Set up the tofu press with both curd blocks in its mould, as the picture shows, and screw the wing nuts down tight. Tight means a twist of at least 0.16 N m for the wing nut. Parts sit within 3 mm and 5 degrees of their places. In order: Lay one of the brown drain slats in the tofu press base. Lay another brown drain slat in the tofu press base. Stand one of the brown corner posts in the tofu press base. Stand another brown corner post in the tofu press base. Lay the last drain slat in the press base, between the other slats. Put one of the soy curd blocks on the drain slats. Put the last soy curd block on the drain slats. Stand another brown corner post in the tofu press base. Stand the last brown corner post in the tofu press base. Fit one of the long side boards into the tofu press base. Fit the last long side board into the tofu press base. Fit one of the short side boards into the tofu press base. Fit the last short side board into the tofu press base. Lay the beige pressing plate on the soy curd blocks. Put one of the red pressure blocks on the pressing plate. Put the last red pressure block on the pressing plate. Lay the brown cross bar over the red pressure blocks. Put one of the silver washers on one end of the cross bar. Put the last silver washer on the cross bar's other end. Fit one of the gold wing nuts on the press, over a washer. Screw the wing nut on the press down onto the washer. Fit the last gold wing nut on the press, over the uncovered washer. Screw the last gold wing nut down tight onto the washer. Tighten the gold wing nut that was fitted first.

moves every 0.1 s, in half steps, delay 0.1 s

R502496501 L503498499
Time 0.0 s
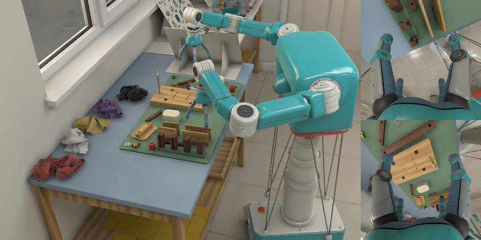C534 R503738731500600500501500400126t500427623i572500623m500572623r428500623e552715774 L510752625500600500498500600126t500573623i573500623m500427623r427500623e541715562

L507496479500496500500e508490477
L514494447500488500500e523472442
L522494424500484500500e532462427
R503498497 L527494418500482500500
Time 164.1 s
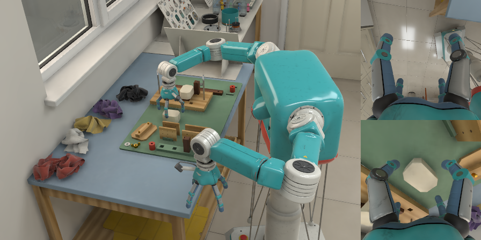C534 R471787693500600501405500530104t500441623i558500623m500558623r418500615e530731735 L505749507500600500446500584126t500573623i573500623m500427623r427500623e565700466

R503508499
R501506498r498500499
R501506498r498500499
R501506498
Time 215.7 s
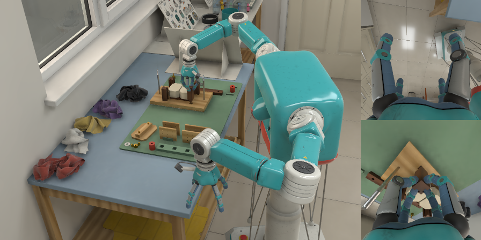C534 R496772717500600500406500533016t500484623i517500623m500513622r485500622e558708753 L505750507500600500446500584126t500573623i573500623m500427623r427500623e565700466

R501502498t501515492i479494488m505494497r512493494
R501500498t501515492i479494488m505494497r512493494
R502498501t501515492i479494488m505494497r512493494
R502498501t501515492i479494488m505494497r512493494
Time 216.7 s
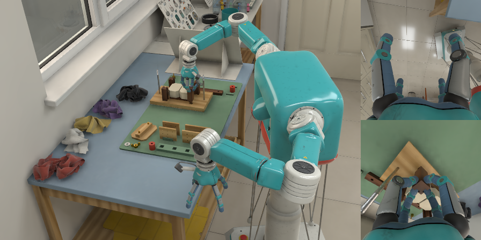C534 R496773717500600500406500533016t500484623i517500623m500514622r485500622e558708753 L505750507500600500446500584126t500573623i573500623m500427623r427500623e565701466

R501500498t501515492i479494488m505494497r511493494
R503502499501500498500t501515492i479494488m505494497r511493494
R503502499t501515491i479494488m505494497r511493494
R501500498501498498500t501515491i479494488m505494497r511493494
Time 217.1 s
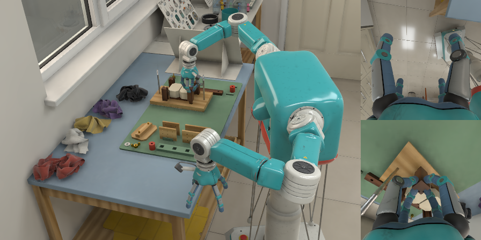C534 R496774717501600500406501533016t500484623i517500623m500514622r485500622e557709753 L505750507500600500446500584126t500573623i573500623m500427623r427500623e565701466

Rt501515491i479494488m505494497r511493494
R502498501t501515492i479494488m505494498r511493495
Rt501515492i479494488m505494498r511493495
Rt501515492i479494488m505494498r511493495
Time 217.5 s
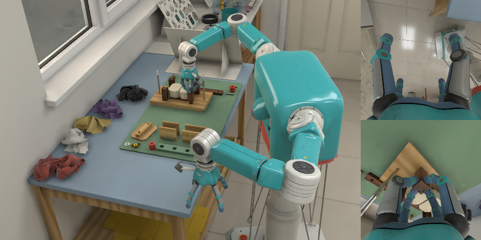C534 R496775717501600501405501532016t500484622i517500623m500514622r485500622e557709753 L505750507500600500446500584126t500573623i573500623m500427623r427500623e565701466

Rt501515492i479494488m505493497r511493494
Rt501515492i479494488m505493497r511493494
Rt501515492i479494488m505493497r511493494
Rt501515492i479494488m505494497r511493495
R500496500t501515492i479494488m505494497r511493495
Rt501515492i479494488m505494497r511493495
Rt501515492i479494488m505494497r511493495
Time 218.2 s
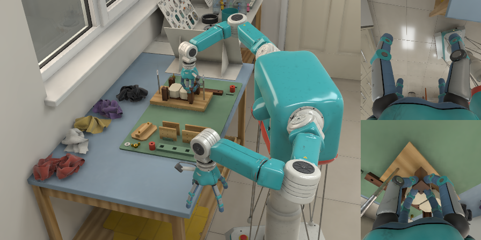C534 R496775717501600501405501532016t500484622i517500623m500514622r485500622e557709753 L505750507500600500446500584126t500573623i573500623m500427623r427500623e565701466

R499498502t501515492i479494488m505494497r511493495
Rt501515492i479494488m505494497r511493495
Rt501515492i479494488m505494497r511493494
Rt501515492i479494488m505494497r511493494
Rt501515492i479494488m505494497r511493494
Rt501515492i479494488m505494497r511493495
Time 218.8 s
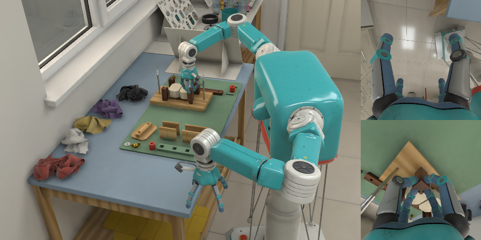C534 R495775717501600501405501532016t500484622i517500623m500514622r485500622e557709753 L505750507500600500446500584126t500573623i573500623m500427623r427500623e565701466

Rt501515492i479494488m505494498r511493495
R501496498t501515492i479494488m505494498r511493495
Rt501515492i479494488m505494498r511493495
R503496497t501515492i479494488m505493497r511493495
R503498499t501515492i479494488m505493497r511493495
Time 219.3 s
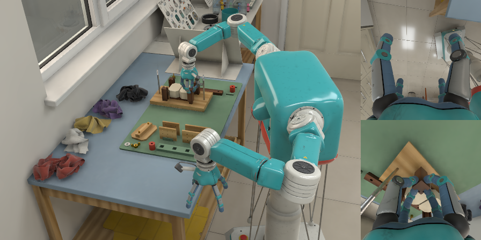C534 R495775717501600501405501532016t500484622i517500623m500514622r485500622e557710753 L505750507500600500446500584126t500573623i573500623m500427623r427500623e565701466

R502500501t501515492i479494488m505493497r511493495
R502500501t501515492i479494488m505493497r511493494
R503500499t501515492i479494488m505493497r511493494
R503500499t501515492i479494488m505493497r511493494
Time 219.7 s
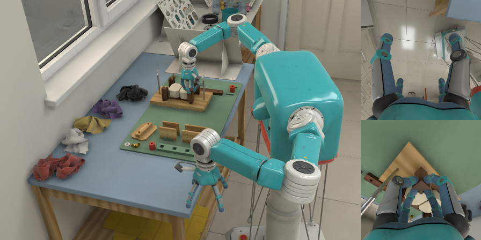C534 R496775717501600501405501532016t500484622i517500623m500514622r485500622e557710753 L505750507500600500446500584126t500573623i573500623m500427623r427500623e565701466

R502502501t501515492i479494488m505493497r511493495
R502502501t501515492i479494488m505493497r511493495
R502504501t501515492i479494488m505494497r511493495
R501502498t501515492i479494488m505494497r511493495
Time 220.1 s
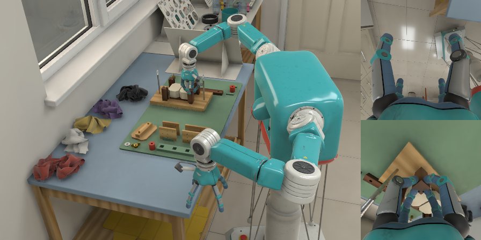C534 R496776717501600501405501532016t500484623i517500623m500513622r485500622e557710753 L505750507500600500446500584126t500573623i573500623m500427623r427500623e565701466

R501502498t501515492i479494488m505494497r511493495
R502502501t501515492i479494488m505494497r511493495
R502502501t501515492i479494488m505494497r511493495
R502502501t501515492i479494488m505494497r511493495
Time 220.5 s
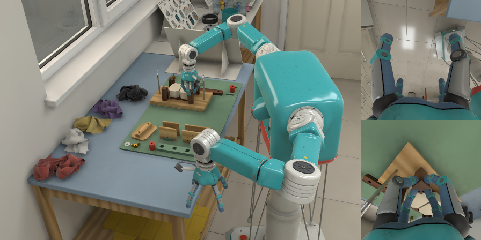C534 R496778717501600501405501532016t500484623i517500623m500514622r485500622e556711753 L505750507500600500446500584126t500573623i573500623m500427623r427500623e565701466

R502502501t501515492i479494488m505494497r511493494
R502502501t501515492i479494488m505494497r511493494
R503502499t501515492i479494488m505494497r511493494
R501504498t501515492i479494488m505494498r511493495
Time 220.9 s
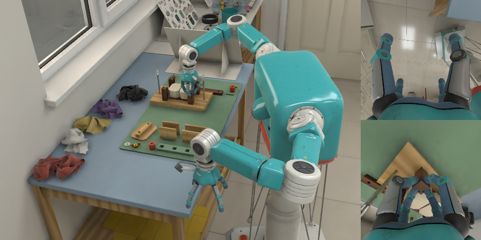C534 R496779717501600501405501532016t500484622i517500623m500514622r485500622e556711753 L505750507500600500446500584126t500573623i573500623m500427623r427500623e565700466

Rt501515492i479494488m505494498r511493495
R502498501t501515492i479494488m505494498r511493495
Rt501515492i479494488m505494497r511493495
Rt501515492i479494488m505493497r511493495
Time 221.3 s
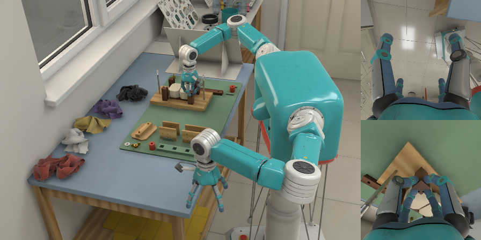C534 R496779717501600501405501532016t500484622i516500623m500514622r485500622e556711753 L505750507500600500446500584126t500573623i573500623m500427623r427500623e565701466

Rt501515492i479494488m505494497r511493495
Rt501515491i479494488m505494497r511493494
Rt501515491i479494488m505494497r511493494
Rt501511494i485498492m503496498r508497496
Rt500503499i495499498m501499500r502499499
R502496501t500499500i501500500m500501500r499500500
Rt500498500i502500500m500502500r498500500
Rt500497500i503500500m500504500r497500500
Rt500496500i504500500m500506501r496500500
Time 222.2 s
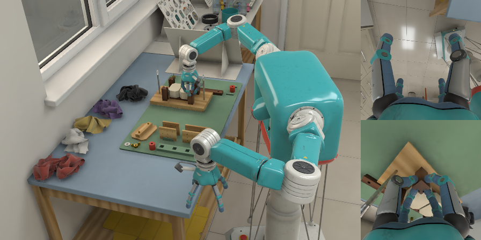C534 R496779717501600500405501532019t500482623i519500623m500514621r483500622e557711753 L505750507500600500446500584126t500573623i573500623m500427623r427500623e565701466

Rt500490500i510500500m500515501r488500501
Ri508500500m500516501
Rm500516501r492500501
Rm500509501r497500500
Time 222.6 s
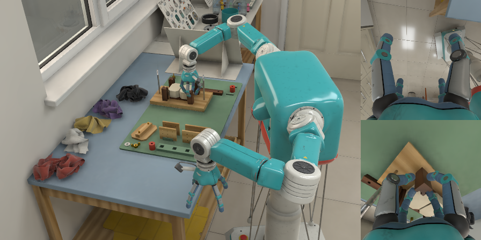C534 R496779717501600501405501532041t500473623i527500623m500527622r473500623e557711753 L505750507500600500446500584126t500573623i573500623m500427623r427500623e565701466

Rm500501500
Rm500497500
Rm500496500
R500494500
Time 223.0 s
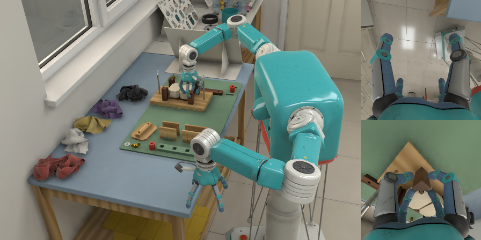C534 R496779717501600501405501532046t500472623i528500623m500531623r472500623e557711753 L505750507500600500446500584126t500573623i573500623m500427623r427500623e565700466

R501482498
R502468496
R503454493
R504452482
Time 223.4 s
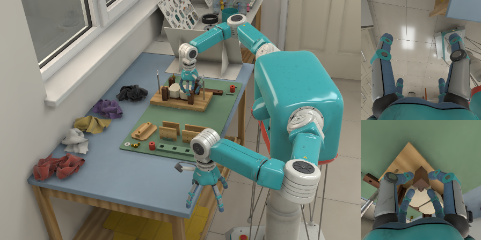C534 R496774716501600501405501532044t500472623i528500623m500529623r471500623e557709753 L505750507500600500446500584126t500573623i573500623m500427623r427500623e565701466

R505468459500496500500
R506488437500488500500
R508498432500480500500
R511498430500472500500
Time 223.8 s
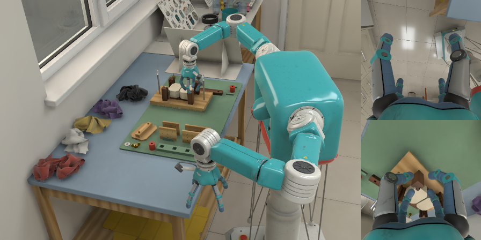C534 R497769706501600501404501527044t500472623i528500623m500529623r471500623e552711751 L505750507500600500446500584126t500573623i573500623m500427623r427500623e565701466

R511498430499470502500
R510498428499470502500
R508498427498468499500
R507500429498468499500
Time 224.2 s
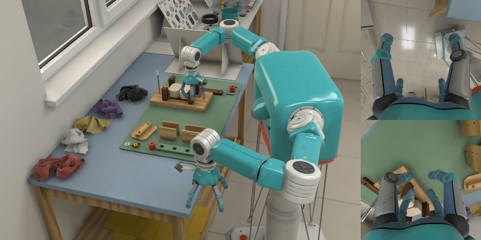C534 R499770691500600501400500504044t500472623i528500623m500529623r471500623e542716747 L505749507500600500446500584126t500573623i573500623m500427623r427500623e565700466

R508500427500468500500
R510500428500470500500
R510500428499470502500
R511500430499468502500
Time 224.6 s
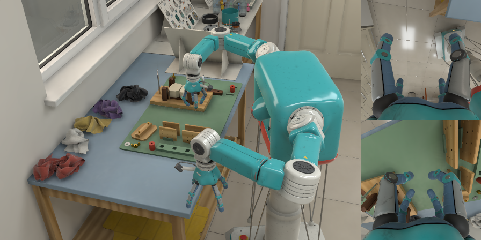C534 R500770675500600500402501481044t500472623i528500623m500529623r471500623e531721738 L505750507500600500446500584126t500573623i573500623m500427623r427500623e565700466

R512500431500468500500e455510454
R512500433500472500500
R506498437500480500500
R502500444500490500500
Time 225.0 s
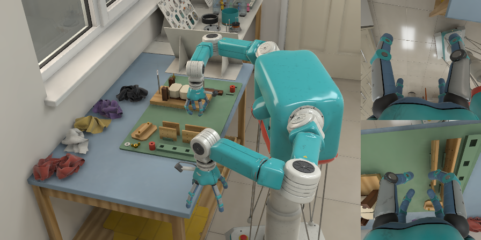C534 R502771660500600501409500459044t500472623i528500623m500529623r471500623e522724728 L505750507500600500446500584126t500573623i573500623m500427623r427500623e565700466

R502504461497496501500
R502508479
R501514492500500500500 L502496501
R500518496
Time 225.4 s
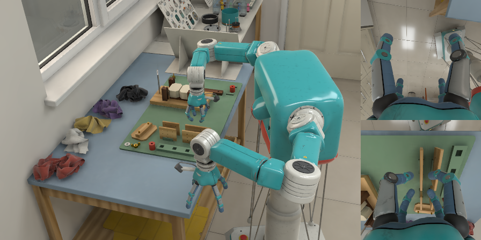C534 R502773653500600500410500456044t500472623i528500623m500529623r471500623e519726723 L505750507500600500446500584126t500573623i573500623m500427623r427500623e565700466

R500518500
R501514503
R501510503
R502506501
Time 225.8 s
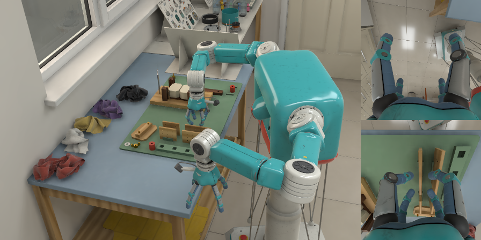C534 R502777653500600500410500456044t500472623i528500623m500529623r471500623e519729723 L505750507500600500446500584126t500573623i573500623m500427623r427500623e565700466

R500504500
R500504500
R500504500
R502502501
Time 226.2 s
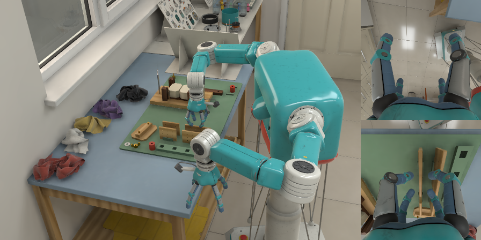C534 R502779653500600500410500456044t500472623i528500623m500529623r471500623e519730723 L505750507500600500446500584126t500573623i573500623m500427623r427500623e565700466

R502502501
R502502501
hold
hold
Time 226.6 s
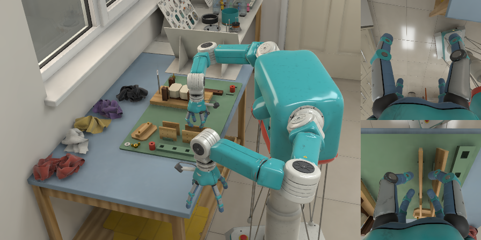C534 R502780653500600500410500456044t500472623i528500623m500529623r471500623e519730723 L505750507500600500446500584126t500573623i573500623m500427623r427500623e565700466

hold
Rt500504500i495500500m500496500r504500500
R500498500
R500500500t500504500m500496500r504500500
Rt500501500i499500500m500499500r501500500
R500500500t500504499i493500498m500493498r507500498
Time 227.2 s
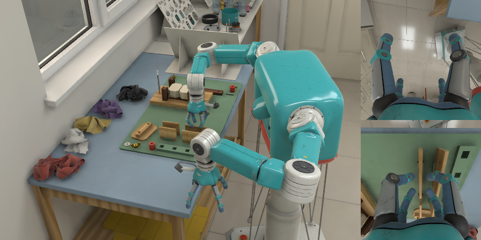C534 R502781653500600500410500456036t500476623i524500623m500525623r475500623e519730723 L505750507500600500446500584126t500573623i573500623m500427623r427500623e565700466

R500502500t500501500i499500500m500498500r502500500
R502504501t500504499i493500498m500494498r506500498
R502506501t500499501i501500501m500502501r498500501
R502506501t500504499i494500498m500495498r506500498
